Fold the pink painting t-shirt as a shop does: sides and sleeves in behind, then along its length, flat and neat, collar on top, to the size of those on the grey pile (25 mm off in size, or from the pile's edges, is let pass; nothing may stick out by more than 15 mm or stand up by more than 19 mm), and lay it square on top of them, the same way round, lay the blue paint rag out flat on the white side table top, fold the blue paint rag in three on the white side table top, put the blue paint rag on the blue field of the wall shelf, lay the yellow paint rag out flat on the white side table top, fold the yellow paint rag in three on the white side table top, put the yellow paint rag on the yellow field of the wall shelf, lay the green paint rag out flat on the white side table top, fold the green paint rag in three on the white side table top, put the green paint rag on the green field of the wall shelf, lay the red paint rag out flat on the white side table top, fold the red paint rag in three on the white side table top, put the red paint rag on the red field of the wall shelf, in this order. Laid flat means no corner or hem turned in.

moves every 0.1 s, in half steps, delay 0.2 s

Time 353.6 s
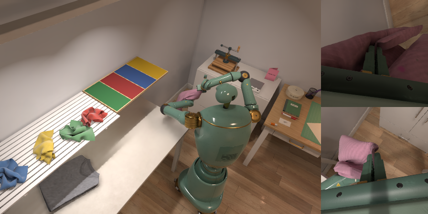C544 R618817635502578563598487512003e687756609 L583887666473566570517575436003e541835586

R500498500500498500500
hold
hold
hold
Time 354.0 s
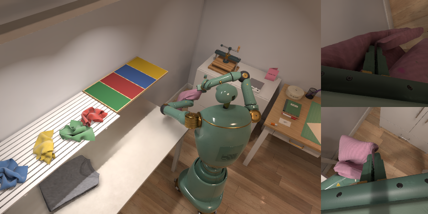C544 R618817635501578563598488513003e687756609 L583886666473566570517575436003e541835586

hold
hold
hold
hold
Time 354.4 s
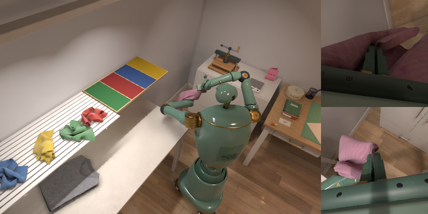C544 R618817635501578563598488513003e687756609 L583886666473566570517575436003e541835586

hold
hold
hold
R500508496496496498500 L483494506503490489500
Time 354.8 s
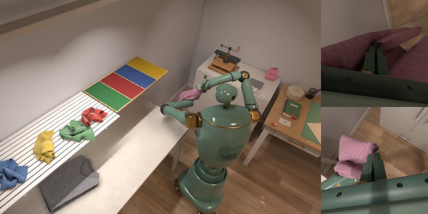C544 R618817635501578563598488513003e687756609 L583886666473566570517575436003e541835586

R497518492492492495500 L466488514506480480500
R499520491492490495500 L461486517507476477500
R499520491494490494500 L462484519507476477500e487488494
R501518490495490496500 L463482516507476477500
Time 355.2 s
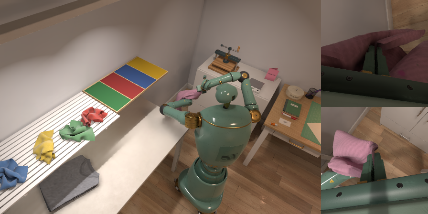C544 R618820634501580560597486517003e687757610 L578885668472567569530574440003e540835585

R501520490495490496500 L462482514507476477500
R501520490494490494500 L465482512507478477500
R501520490492490495500 L468480513507478477500
R503522489492490495500 L465480512507476477500
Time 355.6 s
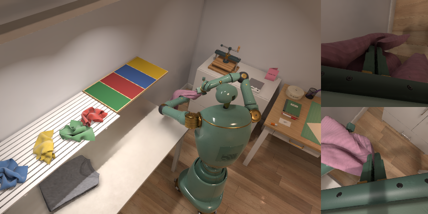C544 R618825632499583556595483526003e687761613 L569881672472568567555569453003e536833583

R504522491494490494500 L464478511507476477500
R502520492494490494500 L466478509507476477500
R503520489494490494500 L465478512507476477500
R503520489492492495500 L467480511507476477500
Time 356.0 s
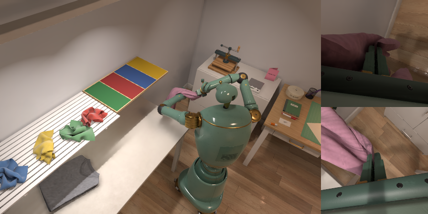C544 R618830631498585553592482533003e687764614 L563877674471570566571562466003e535832582

R503520489492490495500 L468478508507476477500
R503520489494490494500 L469480507507476477500
R506522487494490494500 L471480506509476476500
R506522487492490495500 L473480505509476476500
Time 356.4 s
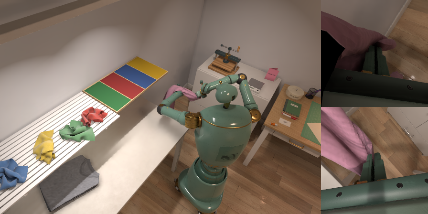C544 R617834629496587549589481541003e688767617 L556873677469571564584551484003e534831581

R505522485491490494500 L471480506506476475500
R505522485493490493500 L472480508505478474500e490486499
R506524487493490493500 L471478506506478472500
R508524486491490494500 L471478506505476471500
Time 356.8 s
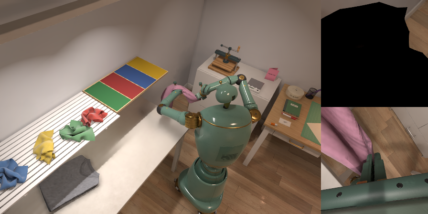C544 R617839628494589545585480549003e688772619 L551868678467570563592538507004e533830581

R510524482490490492500 L468478506504476469500
R510524482492490491500 L470480505504476469500
R512526481491490489500 L467482504503476467500
R512528481489490490500 L467482504500476467490
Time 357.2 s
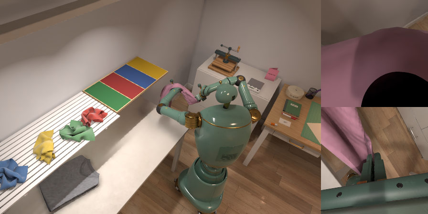C544 R616843627493590542581480556003e688775620 L547865679465570563594525524004e532830581

R513530480489490490500e501526509 L467484504497476464500
R515530479489490490500 L467486504496476463500
R516532476488490489500 L467484504497474462500
R516536476488490489500 L464484503495472458500
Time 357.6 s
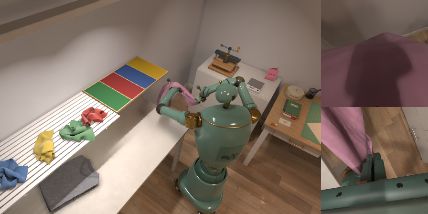C544 R616847626492592539575480563003e688779622 L543861680463568563590510542003e532830580

R517536475487490487500 L462484503492472458500
R519538474484490486500 L449478506492472460500
R521540473484490486500 L441472508491472463500
R502498499500500500500 L502498499498504504500
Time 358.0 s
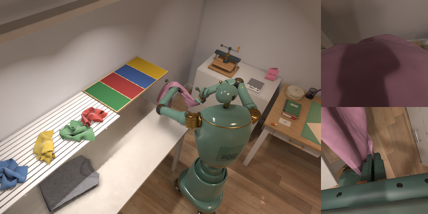C544 R615851625490593535569481570003e689784623 L543860679464569563580488558003e532831580

hold
R509500492
hold
L489500502
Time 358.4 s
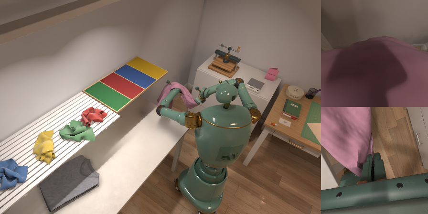C544 R614850626487592537570482569003e689784623 L545860679460564566582492557003e532833579

hold
hold
hold
hold
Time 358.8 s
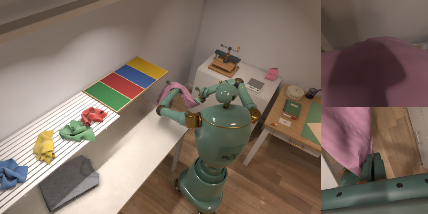C544 R614850626488592537570482569003e689784623 L545860679460564566582492557003e533833579

hold
hold
hold
hold
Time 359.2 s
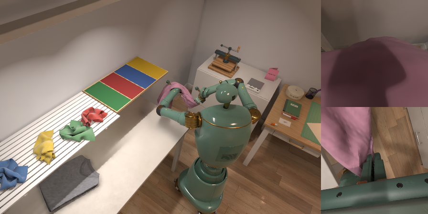C544 R614850626488592537570482569003e689784623 L544860679460564566582492557003e533833579

hold
hold
R509506492 L498498497
R507506493 L506496491
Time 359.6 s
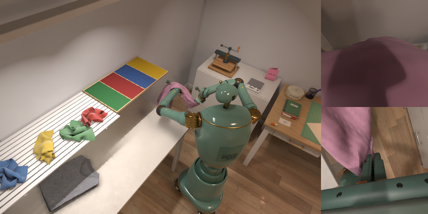C544 R614850626488592537570482569003e689784623 L544860679460564566582492557003e533833579

R506506494 L514496484e494488501
R502506496 L522494479
R499504498 L527494476
R497502499 L530494477
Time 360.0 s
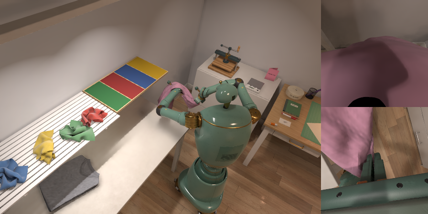C544 R613850626488593536569481570003e688784623 L548860676461565565582492557003e532832579

R497502499 L526496481
R497502499 L518498487
R500502500 L510498494
hold
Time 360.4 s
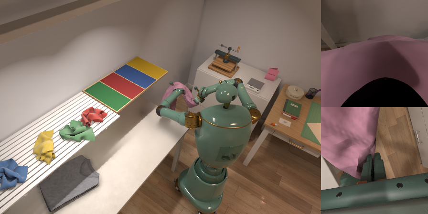C544 R612850626489593535569481570003e687785623 L553859672463568564581491557002e532833579

L502498499
hold
hold
hold
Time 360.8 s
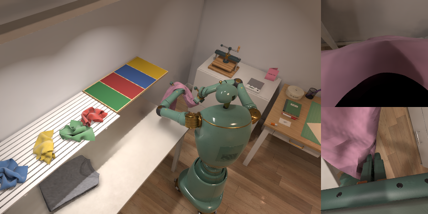C544 R612851627490593535569481570003e687785623 L554860671463568563581491557002e532833579

hold
hold
hold
hold
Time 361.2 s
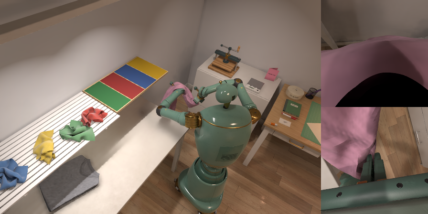C544 R612851627490593535569481570003e687785623 L554860671463568563581491557002e532833579

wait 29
L502496499499500498514
R502496499
R501492502
R500490504
R500492504
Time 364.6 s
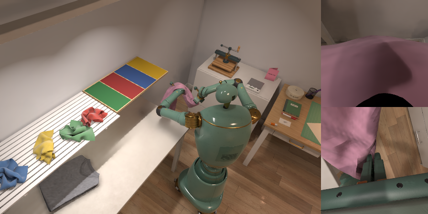C544 R612850627490593535569481570003e687785623 L554859671463568563581490558016e532833579

R500492504 L500498500499502498516
R500490504
R500488504 L501498497
R500488504 L501498497496500498500
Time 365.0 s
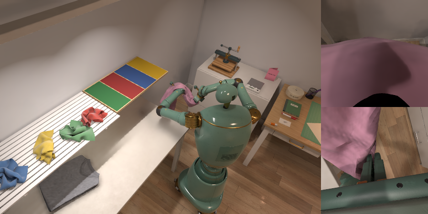C544 R612849628490593535569481570003e687784623 L554859671463568564581490557032e532833579

R500488504 L501498497
R500488504
R499488503503500501500 L501498497
R499488503
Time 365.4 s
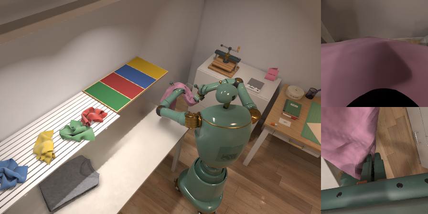C544 R612846629490593535569481570003e687783623 L554859671464569563582491557032e532833579

R499488503 L501498497499500498500
R500488504
R500490504 L501500497
R500488504501500502500 L500498496499500498500
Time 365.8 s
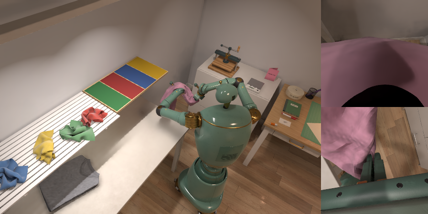C544 R612844630490593536569481569003e688781622 L554859671464569563581490557032e532833578

R500488504
R500488504503500501500 L501498497
R500488504 L501500497497500499500
R499488503
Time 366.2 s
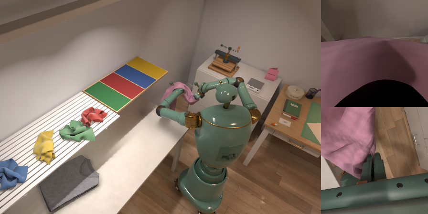C544 R611841632489592537569481569003e688780622 L554859670465570562581490557032e532833578

R501488502 L501496497499500498500
R501488502501500502500
R502488503 L500498496499500498500
R499488503503502501500
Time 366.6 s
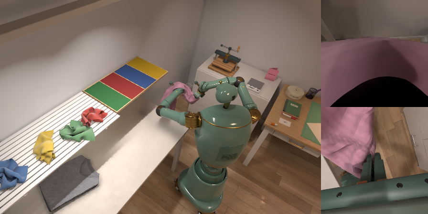C544 R611839633489592537569480569003e688780622 L554859670465570562581490557032e532833578

R499488503 L500500496497500499500
R499488503
R502488503501500502500 L501496497499500498500
R502488503
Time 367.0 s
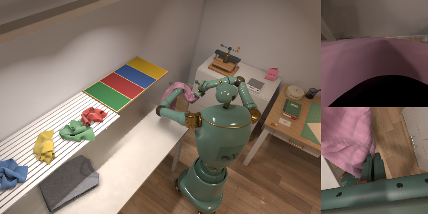C544 R611837633489592539570480568003e689778622 L554859669465571561581490558032e531833578

R499488503503500501500 L501498497499500498500
R499490503 L500498496
R501490502 L500498496
R502488503501500502500 L501498497497500499500
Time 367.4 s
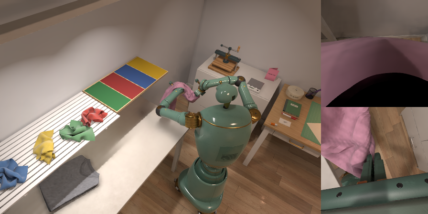C544 R611835635488591540570480568003e689777621 L554859669466572560581490558032e531832578

R502488503 L501498497
R501488502503500501500
R499488503 L500498496499500498500
R499488503
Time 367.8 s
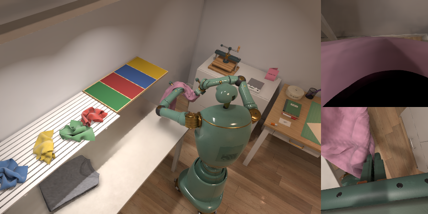C544 R612832635487591540570480568003e690776621 L553859669466573559581491558032e531832578

R502488503501500502500
R502488503 L501498497499500498500
R501488502503500501500
R501488502 L500498496
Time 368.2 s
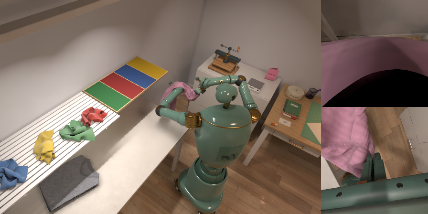C544 R612830636487590541571479568003e690775621 L553859668467573559581490558032e531832578

R501488502 L500498496497500499500
R500488504501500502500
R500488504 L499498498
R501488502503500501500 L500498496499498498500
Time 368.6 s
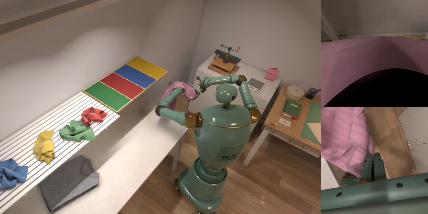C544 R612828637487590542571479567003e691774620 L553859668467574558581490558032e531832578

R501486502
R501488502
R500488504501502502500 L501498497
R500488504 L498498497499500498500
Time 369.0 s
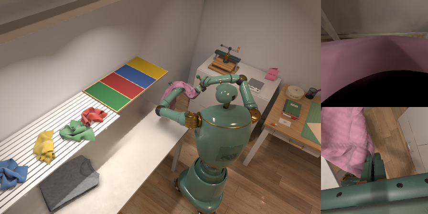C544 R612825638486589544571478567003e691773620 L553859667467575557580490559032e531832578

R499488503503500501500
R501488502 L500498496497500499500
R501488502501500502500 L500498496
R502488503501500502500
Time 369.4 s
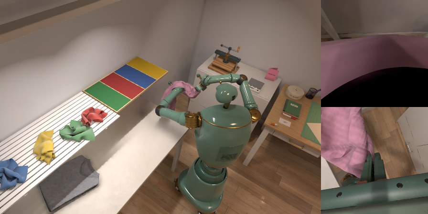C544 R612823639486588545571478567003e691772620 L553859667468576557580490559032e530832577

R500488504503500501500 L501498497499500498500
R499486503 L500498496
R499486503
R501488502501500502500 L500498496
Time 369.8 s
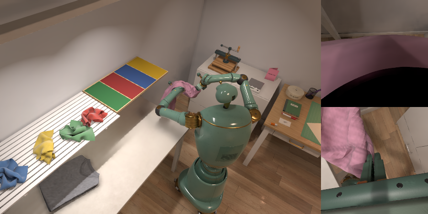C544 R612821640485588546571478566003e692771619 L553859667468576556580490559032e530832577

R502488503 L501498497497500499500
R502488503503500501500 L501498497
R499488503 L498498497499500498500
R499488503
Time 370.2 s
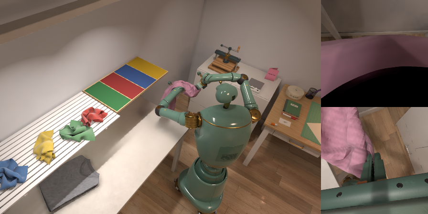C544 R612818641484587546572478566003e692770619 L553859666468577555580490559032e530831577

R501488502501502502500 L500498496499500498500
R502488503
R502486503503500501500
R500486504 L501498497497500499500
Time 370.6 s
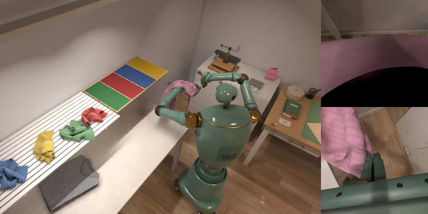C544 R612816642484587547572478566003e692769618 L552859666469578555580490559032e530831577

R500488504 L500498496
R502490503501500502500
R501488502 L498498497499500498500
R502488503503500501500
